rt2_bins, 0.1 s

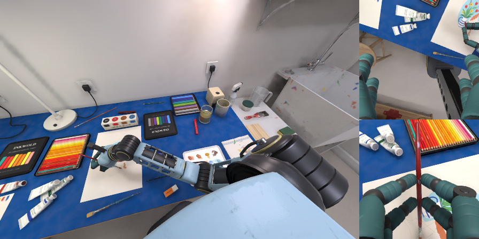R 488 127 101, 48 62 -62, 79 -61 1, 3, tips 19 -10 131, 19 9 131, -19 10 131, -19 -10 131. L 465 329 404, 0 0 -100, 0 -100 0, 112, tips 19 66 131, 19 -66 131, -19 -66 131, -19 66 131. Base. Head -34 49. Camera 118 -42 613, 54 -37 -75, -56 -83 0

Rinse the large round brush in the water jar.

0 128 129 128 128 128 128 255 128 128 128 128 128 128 128 128 128 128 128 128 128 128 128 128 128 128 0 128 128 128 128 128 128 128 128 128 128 128 128 128 128 128 128 128
